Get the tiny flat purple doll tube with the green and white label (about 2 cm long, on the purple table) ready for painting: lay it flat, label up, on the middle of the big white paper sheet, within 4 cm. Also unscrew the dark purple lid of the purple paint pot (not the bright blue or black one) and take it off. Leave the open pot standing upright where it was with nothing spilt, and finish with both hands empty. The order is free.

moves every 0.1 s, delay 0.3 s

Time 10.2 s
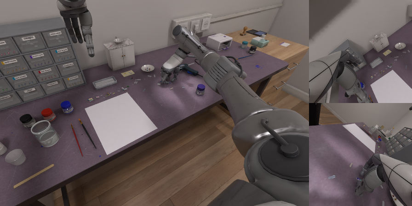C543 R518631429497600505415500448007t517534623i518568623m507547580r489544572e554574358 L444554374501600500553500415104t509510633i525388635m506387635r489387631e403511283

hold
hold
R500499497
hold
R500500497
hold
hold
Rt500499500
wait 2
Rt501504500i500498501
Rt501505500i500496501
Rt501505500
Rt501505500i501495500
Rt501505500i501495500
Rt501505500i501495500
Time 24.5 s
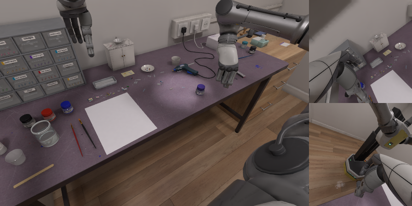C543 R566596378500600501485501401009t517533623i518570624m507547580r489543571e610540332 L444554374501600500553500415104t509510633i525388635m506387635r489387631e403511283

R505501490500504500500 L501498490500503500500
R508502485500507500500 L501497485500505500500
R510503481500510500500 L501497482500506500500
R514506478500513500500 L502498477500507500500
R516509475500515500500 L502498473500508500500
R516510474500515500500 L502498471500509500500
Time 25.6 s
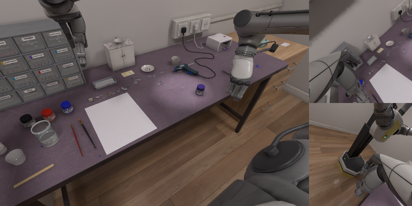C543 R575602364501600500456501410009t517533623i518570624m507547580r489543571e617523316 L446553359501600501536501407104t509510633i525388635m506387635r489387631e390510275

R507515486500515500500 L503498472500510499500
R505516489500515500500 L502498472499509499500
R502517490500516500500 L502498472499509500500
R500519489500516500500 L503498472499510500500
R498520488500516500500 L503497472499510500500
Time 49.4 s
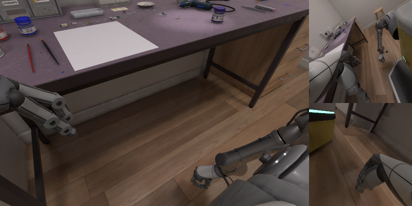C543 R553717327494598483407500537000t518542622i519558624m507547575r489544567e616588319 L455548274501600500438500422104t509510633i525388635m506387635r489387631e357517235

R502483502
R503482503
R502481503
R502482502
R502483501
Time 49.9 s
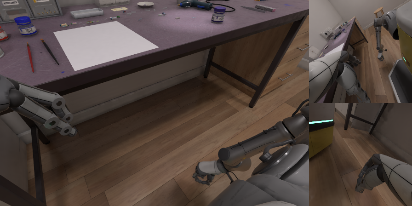C543 R554708328494598483407501537000t518542622i519558624m507547575r489544567e617580322 L455548274501600500438500422104t509510633i525388635m506387635r489387631e357517235

R502483502
R502482503
R502482502
R503483502
R502483501
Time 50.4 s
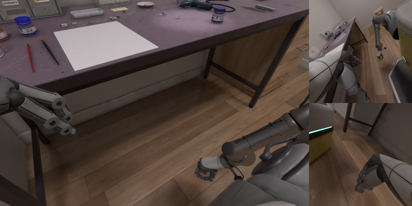C543 R555699329494598483407501537000t518542622i519558624m507547575r489544567e618571323 L455548274501600499438500422104t509510633i525388635m506387635r489387631e357517235

R502482502
R501482502
R502482503
R501484502
R501487502
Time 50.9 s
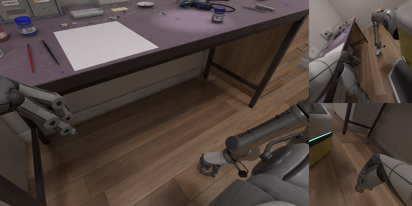C543 R557691330494598483407501537000t518542622i519558624m507547575r489544567e619563323 L455548274501600499438500422104t509510633i525388635m506387635r489387631e357517235

R501490501
R501493501
R500496500
hold
hold
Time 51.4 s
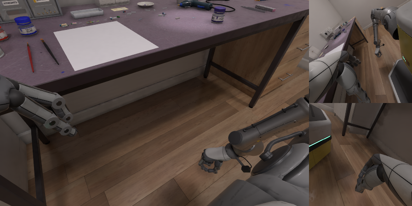C543 R557684331494598483407501537000t518542622i519558624m507547575r489544567e620556322 L455548274501600500438500422104t509510633i525388635m506387635r489387631e357517235

hold
R500498499 L500498499
R500495499e501498498 L500496499e500497500
R500491500e502494498 L500492499e500493500
R500487500e501489499 L500487499e499488500
R500483500e500484500 L499483499e499484501
R500478500e500480500 L499479499e499480501
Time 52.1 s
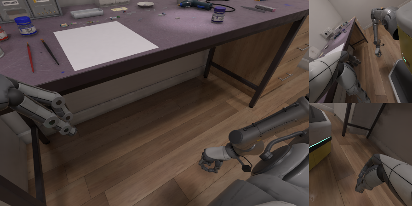C543 R557683331494598483407501537000t518542622i519558624m507547575r489544567e621555322 L455548274501600499438500422104t509510633i525388635m506387635r489387631e357517235

R500475500e500476500 L500476499e500477501
R500472499e500473500 L500472499e501475500
R500471499e500473500 L500471498e501476500
R500474500e500476500 L500475498e500478500
R500477500e500479500 L500478499e500479501
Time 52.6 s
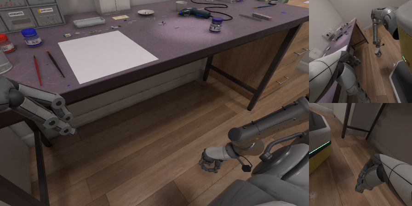C543 R557683331494598483407500537000t518542622i519558624m507547575r489544567e621555322 L455548274501600500438500422104t509510633i525388635m506387635r489387631e357517235

R500478500e500479500 L500478499e500479501
R500477500e500478500 L500477499e500479500
R500479499e500481500 L500480499e500481500
R500480499e500482500 L500481499e500482500
R500482499e500483500 L500482499e499483501
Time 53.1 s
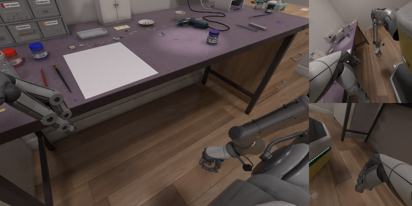C543 R557682331494598483407500537000t518542622i519558624m507547575r489544567e621554321 L455547274501600500438500422104t509510633i525388635m506387635r489387631e357516235

R500481500e500482500 L499480498e499482501
R499478499e500480500 L499478498e499479501
R500475500e500477500 L500476499e500477500
R500476500e500478500 L500477499e500478500
R500478500e500479500 L500479499e500480500
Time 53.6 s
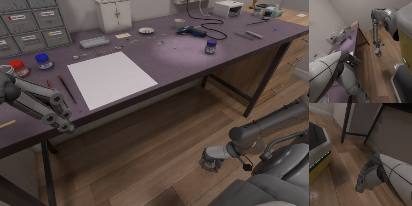C543 R557682331494598483407500537000t518542622i519558624m507547575r489544567e621554321 L455547274501600500438500422104t509510633i525388635m506387635r489387631e357516234

R500479499e500480500 L500479499e500481501
R500481499e500482500 L500481499e500482501
R500481499e500482500 L500481498e499482500
R500480499e500482500 L499481498e499482500
R500477500e500479500 L499478499e499480500
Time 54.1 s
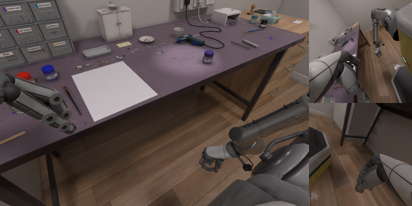C543 R557682331494598483407500537000t518542622i519558624m507547575r489544567e621553321 L455546274501600500438500422104t509510633i525388635m506387635r489387631e357516234

R500477500e500479500 L500478499e500479501
R500478500e500479500 L500478499e500479501
R500478499e500480500 L500479498e500479501
R499477499e500479500 L500478498e500478500
R500477499e500479500 L500478498e500479500
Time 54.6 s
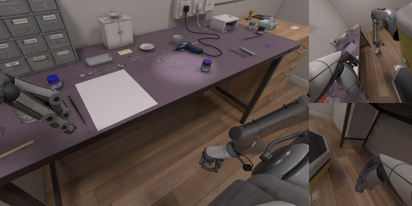C543 R557682331494598483407500537000t518542622i519558624m507547575r489544567e621554321 L455546274501600500438500422104t509510633i525388635m506387635r489387631e357516234

R500478500e500480500 L499478499e500480501
R500477500e500478500 L499477499e500479501
R500477499e500478500 L500477499e500478501
R500479499e500480500 L500479498e500479500
R500483499e500484500 L500483498e499482500
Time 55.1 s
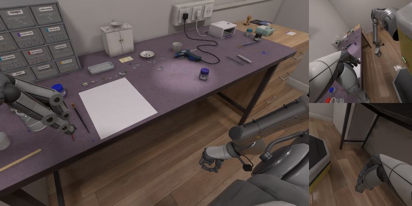C543 R557682331494598483407500537000t518542622i519558624m507547575r489544567e621554321 L455547274501600500438500422104t509510633i525388635m506387635r489387631e357516234

R500487499e500488501 L499488499e499486500
R500491499 L499492499e499492501
Le500497501
hold
hold
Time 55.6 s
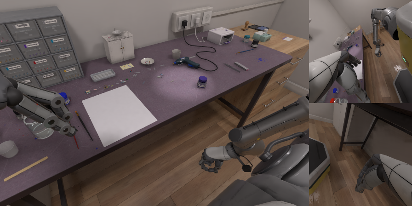C543 R557683331494598483407500537000t518542622i519558624m507547575r489544567e621555321 L455548274501600500438500422104t509510633i525388635m506387635r489387631e357517234

hold
R501496501
R501494502
R502491504
R502489505
R503486507
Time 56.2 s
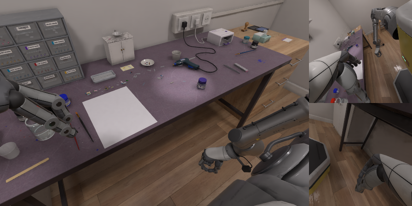C543 R557684331494598483407501537000t518542622i519558624m507547575r489544567e621555321 L455549274501600500438500422104t509510633i525388635m506387635r489387631e357517234

R504484508
R504482508
R503482507
R503482507
R503482508
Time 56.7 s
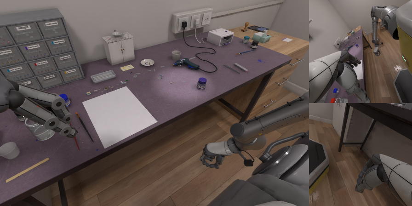C543 R559678335494598483407501537000t518542622i519558624m507547575r489544567e622551320 L455549274501600499438500422104t509510633i525388635m506387635r489387631e357517234

R503483508
R503483508
R503482507
R503481507
R502482507
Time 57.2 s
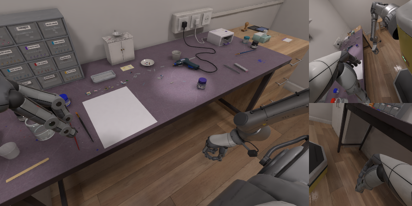C543 R560669339494598483407501537000t518542622i519558624m507547575r489544567e623544317 L455549274501600499438500422104t509510633i525388635m506387635r489387631e357517234

R502482507500499501500
R501482506
R501482506
R501482505500500500500
R501482506
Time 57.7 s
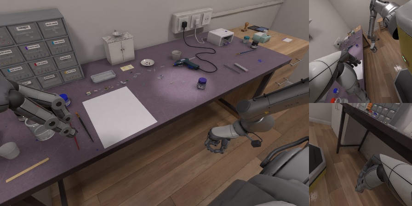C543 R562661343494598483407500536000t518542622i519558624m507547575r489544567e622536316 L455549274501600500438500422104t509510633i525388635m506387635r489387631e357517234

R500482505
R500481505
R500481504
R499481504
R499482503
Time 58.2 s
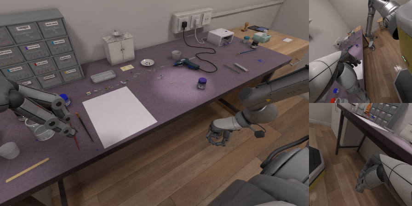C543 R562652346494598483407500536000t518542622i519558624m507547575r489544567e620528316 L455548274501600500438500422104t509510633i525388635m506387635r489387631e357517234

R498482503
R498481503
R498479502500501500500
R498478502
R498478502500501500500
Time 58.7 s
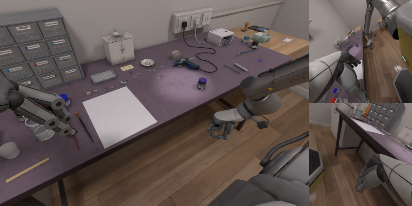C543 R562643349494598484407500536000t518542622i519558624m507547575r489544567e617520315 L455548274501600500438500422104t509510633i525388635m506387635r489387631e357517234

R498478502500501500500
R498477502500501500500
R498477502500501500500
R498477502500501500500
R498477502500501500500e501491488
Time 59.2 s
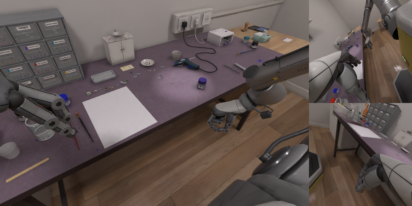C543 R560633351493598484407500537000t518542622i519558624m507547575r489544567e616512311 L455548274501600499438500422104t509510633i525388635m506387635r489387631e357517234

R498478502e503493487
R498480502500501501500e503495488
R498482502500502500500e502495490
R497483503e502497492
R497485503500501500500
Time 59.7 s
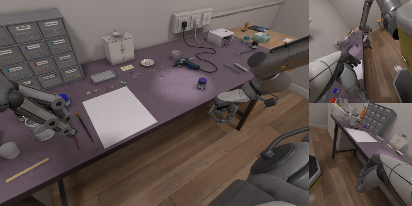C543 R559621352493598484408500539000t518542622i519558624m507547575r489544567e615506305 L455548274501600499438500422104t509510633i525388635m506387635r489387631e357517234

R497488504
R497490505500501500500
R496493505500502500500e502503499
R494494505500503500500e503504499
R491494504500503501500e502504501
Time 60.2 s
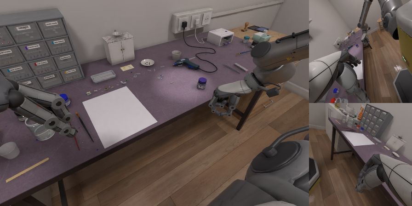C543 R558614354493598484409500541000t518542622i519558624m507547575r489544567e616504300 L455548274501600500438500422104t509510633i525388635m506387635r489387631e357517234

R490494505500503500500e501502503
R488495505501503500500e501504504
R485496505501503500500e501505505
R483496505
R482496505500503500500
